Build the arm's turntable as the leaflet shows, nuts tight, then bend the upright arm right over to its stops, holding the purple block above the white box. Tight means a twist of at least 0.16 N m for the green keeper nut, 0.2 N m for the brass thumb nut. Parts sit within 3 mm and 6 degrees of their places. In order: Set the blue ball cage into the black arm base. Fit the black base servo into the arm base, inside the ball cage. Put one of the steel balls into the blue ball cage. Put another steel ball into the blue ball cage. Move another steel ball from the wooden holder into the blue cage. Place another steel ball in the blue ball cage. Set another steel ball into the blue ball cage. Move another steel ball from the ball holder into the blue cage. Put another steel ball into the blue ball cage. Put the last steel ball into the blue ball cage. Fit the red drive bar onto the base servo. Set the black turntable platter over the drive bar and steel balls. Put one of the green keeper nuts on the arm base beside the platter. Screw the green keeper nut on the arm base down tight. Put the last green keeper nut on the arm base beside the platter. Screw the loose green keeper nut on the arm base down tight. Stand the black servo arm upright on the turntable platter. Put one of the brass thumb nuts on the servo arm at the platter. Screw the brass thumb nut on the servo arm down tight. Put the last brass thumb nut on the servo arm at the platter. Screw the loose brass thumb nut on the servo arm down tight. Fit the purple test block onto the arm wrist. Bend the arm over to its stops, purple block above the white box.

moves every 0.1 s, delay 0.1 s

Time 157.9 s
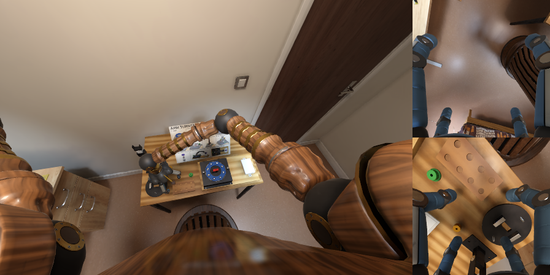C557 R436724314509600501402509482124t500428679i572500679m500572679r428500679e525614344 L336642200500600500519500598195t500610679i610500679m500390679r390500679e351567302

R453506490500499506500e467506480
R464505492500500505500e475503484
R475503494500500504500
R487501497
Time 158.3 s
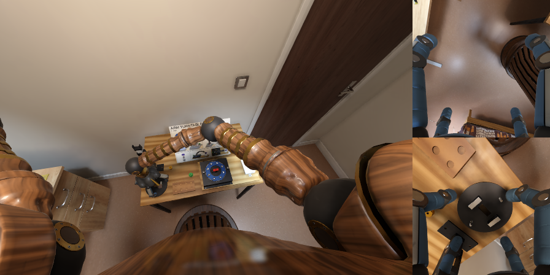C557 R418727310503600500402502482125t500428679i572500679m500572679r428500679e511617336 L337642201500600500519500598195t500610679i610500679m500390679r390500679e352567302

R496499499
R501499500501500502500
hold
hold
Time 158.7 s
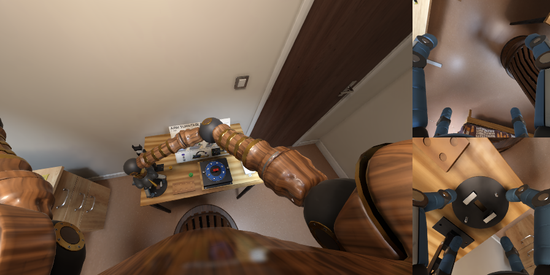C557 R415727310500600500402500481125t500428679i572500679m500572679r428500679e509617334 L337642201500600500519500598195t500610679i610500679m500390679r390500679e351567302

R501507500
R502516500
R502523499
R502525499
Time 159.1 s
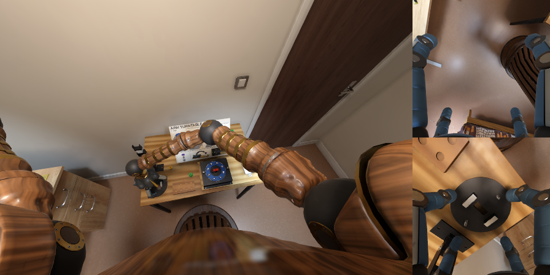C557 R415733310500600500402500482125t500428679i572500679m500572679r428500679e509621332 L336642201500600500519500598195t500610679i610500679m500390679r390500679e351567302

R502521499
R501514500500500501500e495505493
R501506499
R501501499
